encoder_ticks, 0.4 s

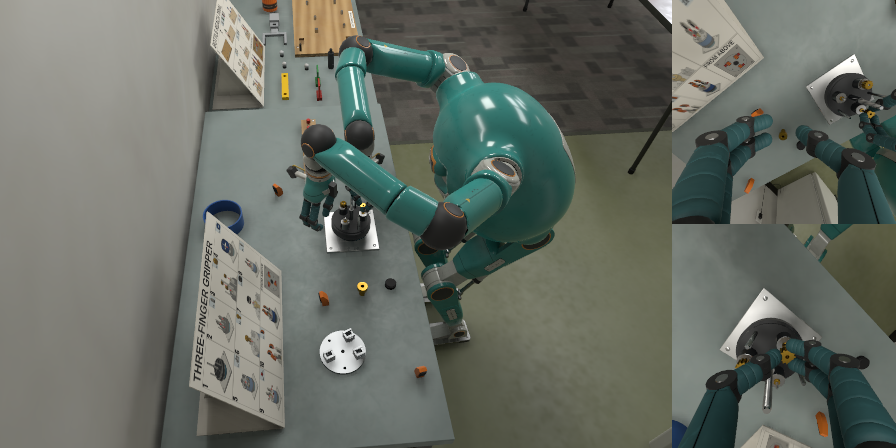R joints 145 26 -89 89 119 -78 -42, 396 135 116, -7 4 -100, -66 74 8, 5, tips 0 -11 145, 12 10 146, -12 12 146. L joints 143 81 -88 93 -66 102 -85, 519 276 233, 0 0 -100, -62 -78 0, 25, tips 0 22 145, 12 -20 146, -12 -21 146. Torso joints 332. Base. Camera 557 1068 1153, -6 -64 -77, -100 9 0
3695,2339,1038,3057,3397,1161,1570,5,0,-11,145,12,10,146,-12,12,146,3676,2966,1048,3100,1292,3214,1084,25,0,22,145,12,-20,146,-12,-21,146,332,0,0,2048

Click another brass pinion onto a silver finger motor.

3685,2336,1034,3067,3387,1173,1578,0,0,11,133,12,-7,138,-12,-7,138,3676,2966,1048,3101,1292,3214,1085,25,0,22,145,12,-20,146,-12,-20,146,332,0,0,2048
